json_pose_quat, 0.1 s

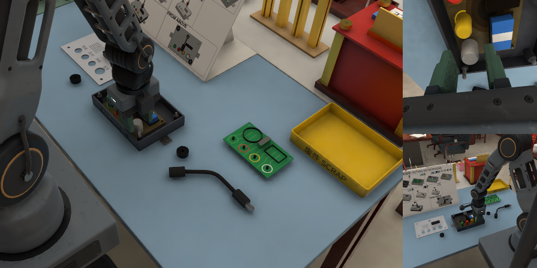R 366 112 55, 0 0 -100, 100 1 0, 38. Base. Camera 10 -482 787, 45 48 -75, 76 -65 4
{"arm": {"position": [0.366, 0.112, 0.055], "rotation": [0.001, 0.704, 0.710, 0.002], "gripper": 0.038}, "base": [0.000, 0.000, 0.000]}

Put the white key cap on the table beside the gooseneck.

{"arm": {"position": [0.366, 0.111, 0.047], "rotation": [0.001, 0.705, 0.710, 0.002]}}
